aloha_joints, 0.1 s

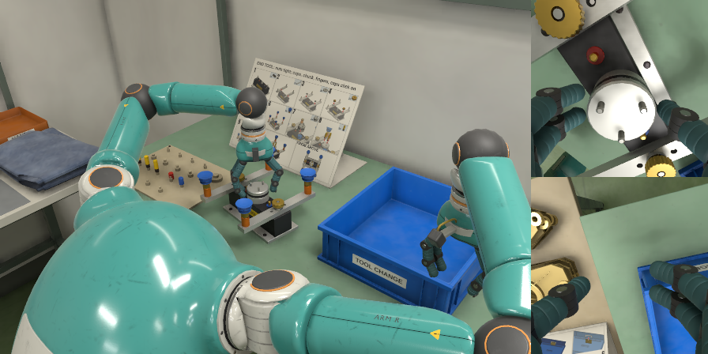R joints 107 111 -53 118 118 -106 -42, 368 -380 183, 0 0 -100, 15 99 0, 51, tips 0 -34 145, 12 34 147, -12 34 147. L joints 116 73 -70 116 -75 94 29, 452 176 88, 0 0 -100, 76 -65 0, 63, tips 0 41 145, 12 -39 146, -12 -39 147. Torso joints 381. Camera -286 -602 774, 60 61 -52, 69 -72 -4
[2.024, 1.275, -1.221, 2.019, -1.313, 1.634, 0.513, 0.50, 0.000, 0.041, 0.145, 0.012, -0.039, 0.146, -0.012, -0.039, 0.147, 1.876, 1.944, -0.926, 2.059, 2.058, -1.842, -0.734, 0.40, 0.000, -0.034, 0.145, 0.012, 0.034, 0.147, -0.012, 0.034, 0.147, 0.381]

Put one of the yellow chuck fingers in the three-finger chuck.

[2.033, 1.271, -1.217, 2.007, -1.300, 1.648, 0.510, 0.50, 0.000, 0.041, 0.145, 0.012, -0.040, 0.146, -0.012, -0.040, 0.147, 1.876, 1.944, -0.926, 2.059, 2.058, -1.842, -0.734, 0.40, 0.000, -0.034, 0.145, 0.012, 0.034, 0.147, -0.012, 0.034, 0.146, 0.381]
